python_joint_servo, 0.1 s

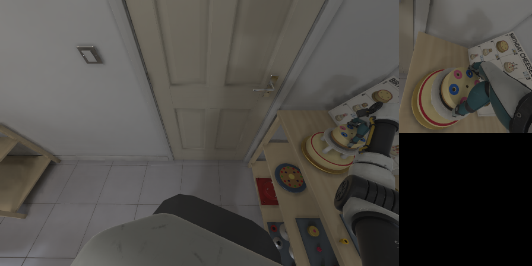R joints 52 22 50 18 -68 -7, 651 -449 169, -1 1 -100, 99 -14 -1, 96, tips 15 -11 123, 21 108 122, 4 106 126, -12 101 122, -28 100 105. Torso joints 462. Base. Camera 62 22 695, 55 22 -80, 37 -93 0
arm.servo_j([0.907, 0.385, 0.876, 0.316, -1.183, -0.115])
arm.gripper.move(0.096)
arm.move_thumb(0.015, -0.011, 0.123)
arm.move_index(0.021, 0.108, 0.122)
arm.move_middle(0.004, 0.106, 0.126)
arm.move_ring(-0.012, 0.101, 0.122)
arm.move_little(-0.028, 0.100, 0.105)
torso.move(0.462)
base.move(0.000, 0.000, 0.000)

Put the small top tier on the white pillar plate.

arm.servo_j([0.899, 0.379, 0.890, 0.293, -1.186, -0.111])
arm.gripper.move(0.088)
arm.move_thumb(0.014, 0.011, 0.126)
arm.move_index(0.020, 0.091, 0.126)
arm.move_middle(0.004, 0.092, 0.127)
arm.move_ring(-0.013, 0.097, 0.123)
arm.move_little(-0.028, 0.101, 0.104)
